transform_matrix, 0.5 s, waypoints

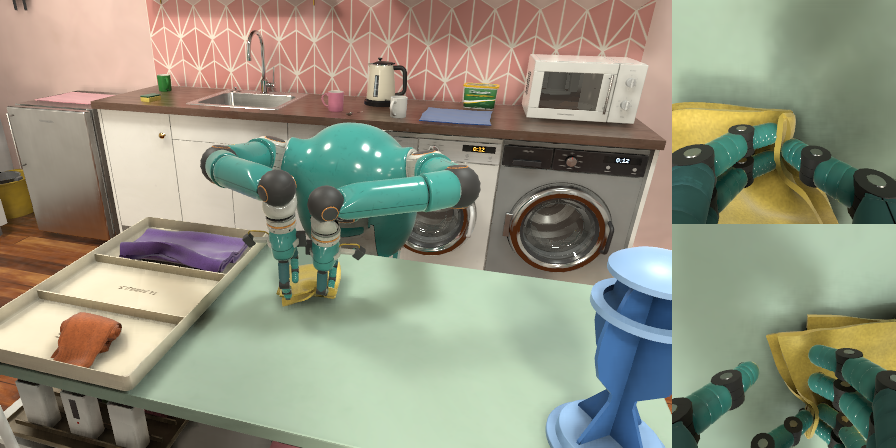R 581 9 852, -13 2 -99, -95 -28 12, 37, tips 0 -27 146, 12 26 147, -12 26 147. L 532 76 826, -23 -8 -97, 96 12 -24, 0, tips 0 7 142, 12 -10 145, -12 -11 145. Base. Camera 1433 367 1408, -88 -26 -41, -29 96 1
right matrix: 0.277 -0.952 -0.133 0.581 -0.959 -0.282 0.018 0.009 -0.054 0.123 -0.991 0.852; gripper: 0.037; thumb: 0.000 -0.027 0.146; index: 0.012 0.026 0.147; middle: -0.012 0.026 0.147
left matrix: -0.133 0.963 -0.233 0.532 0.990 0.117 -0.083 0.076 -0.053 -0.241 -0.969 0.826; gripper: 0.000; thumb: 0.000 0.007 0.142; index: 0.012 -0.010 0.145; middle: -0.012 -0.011 0.145
base: 0.000 0.000 0.000

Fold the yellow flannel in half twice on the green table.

right matrix: 0.347 -0.910 -0.226 0.583 -0.936 -0.350 -0.028 0.012 -0.054 0.221 -0.974 0.834; gripper: 0.035
left matrix: -0.132 0.964 -0.233 0.532 0.990 0.116 -0.082 0.076 -0.052 -0.241 -0.969 0.825; thumb: 0.000 -0.010 0.132; index: 0.012 0.006 0.138; middle: -0.012 0.006 0.137
